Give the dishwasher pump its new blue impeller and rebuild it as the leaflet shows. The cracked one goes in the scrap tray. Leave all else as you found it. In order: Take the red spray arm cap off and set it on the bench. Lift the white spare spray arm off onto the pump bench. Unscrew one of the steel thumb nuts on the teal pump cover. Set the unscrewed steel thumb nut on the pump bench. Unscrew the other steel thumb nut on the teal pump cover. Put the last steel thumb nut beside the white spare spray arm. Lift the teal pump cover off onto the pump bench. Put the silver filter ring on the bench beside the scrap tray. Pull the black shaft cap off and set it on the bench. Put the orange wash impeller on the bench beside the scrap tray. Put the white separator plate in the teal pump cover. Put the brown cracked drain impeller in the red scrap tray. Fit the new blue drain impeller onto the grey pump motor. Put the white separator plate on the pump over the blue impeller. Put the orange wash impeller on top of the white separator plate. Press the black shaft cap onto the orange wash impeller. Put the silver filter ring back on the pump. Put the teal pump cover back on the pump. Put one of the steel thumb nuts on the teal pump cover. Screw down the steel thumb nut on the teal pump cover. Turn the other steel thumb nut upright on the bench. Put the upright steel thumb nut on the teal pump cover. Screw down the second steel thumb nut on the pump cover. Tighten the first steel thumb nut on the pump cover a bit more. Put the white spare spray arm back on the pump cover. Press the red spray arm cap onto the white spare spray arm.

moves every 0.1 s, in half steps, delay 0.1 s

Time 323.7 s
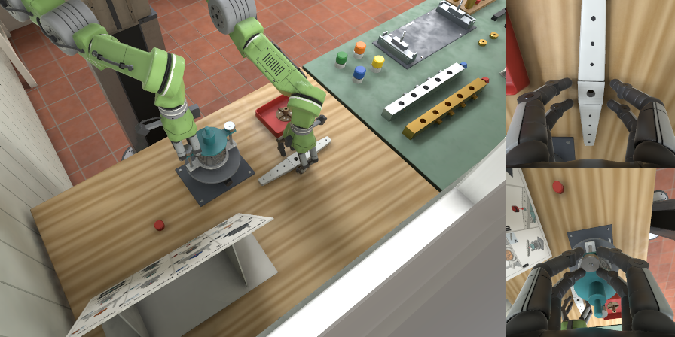C559 R456680372500600500455500589017t519484646i518516646m482516647r482484646e395627420 L528720392499600499557500418056t518536647i518464647m482464647r482536647e484638451

hold
L499496502
R499502502 L499494502
hold
hold
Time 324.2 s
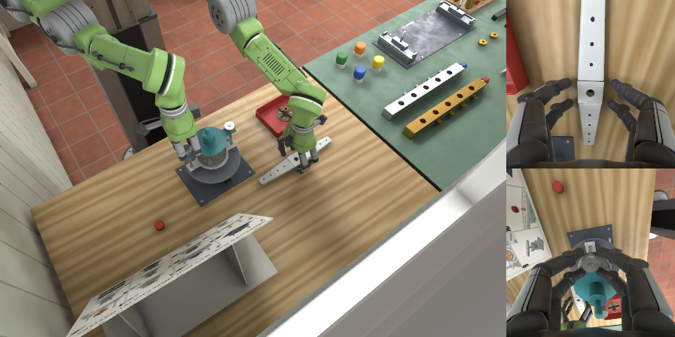C559 R456680372500600500456500590017t519484646i518516646m482516647r482484646e395627420 L528720392500600499557500418056t518536647i518464647m482464647r482536647e484637451

hold
R497500501500502500500t500505500i500496500m500495500r500504500
R497500501500504500500
R497498501500504500500t500505500i500496500m500495500r500505500
R497498501498506499500t500505500i500496500m500501500r500505500
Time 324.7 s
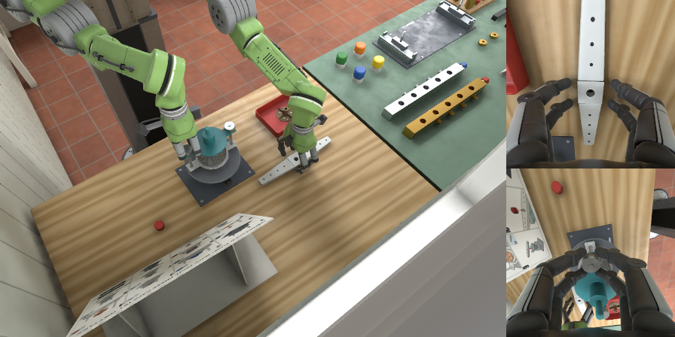C559 R456680372500600500457500591009t519488646i518513646m482514647r482487647e395627420 L528720392499600499557500418056t518536647i518464647m482464647r482536647e484637451

R497498501498508499500t500505500i500496500m500501499r500505500
R496500502500516500500t500505500i500496500r500506500
R496500502500540500500t500504500i500495500r500506499
R496500502500564500500t500503500i500495500r500507499
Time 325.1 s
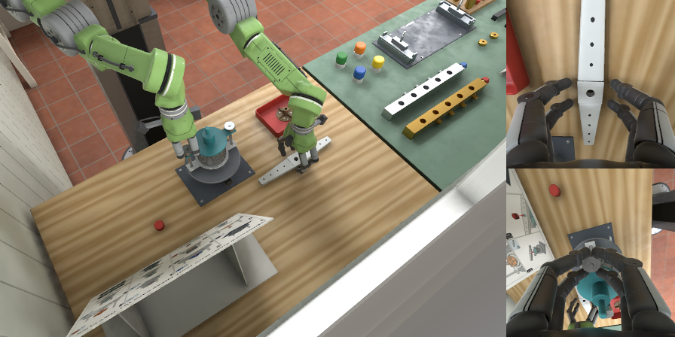C559 R456680372500600499472501596000t519494647i518509647m482515646r482491647e395628420 L528720392499600499557500418056t518536647i518464647m482464647r482536647e484637451

R496500502500578500500t500501500i500497500r500503499
R496498502500580500500t500506497i500492496m500492497r500510496 L498496503
R496500502500580500500t500512494i500485492m500484494r500517491
R498500503500580500500t500515492i500480489m500480491r500522488
